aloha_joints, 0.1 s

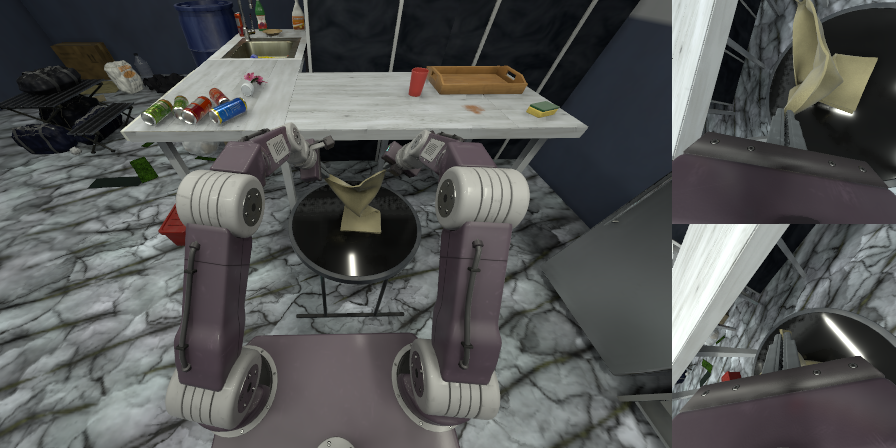R joints 5 33 80 26 24 5, 673 -196 753, 71 12 -70, -31 -83 -45, 3. L joints -10 35 72 21 37 -95, 639 24 753, 55 -32 -77, -83 -6 -56, 4. Torso joints 317. Camera 19 -2 1225, 64 -1 -77, -2 -100 0
[-0.182, 0.613, 1.257, 0.366, 0.644, -1.650, 0.03, 0.090, 0.579, 1.397, 0.456, 0.420, 0.087, 0.02, 0.317]

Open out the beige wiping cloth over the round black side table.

[-0.200, 0.573, 1.280, 0.292, 0.532, -1.596, 0.00, 0.082, 0.562, 1.375, 0.434, 0.371, 0.265, 0.01, 0.317]
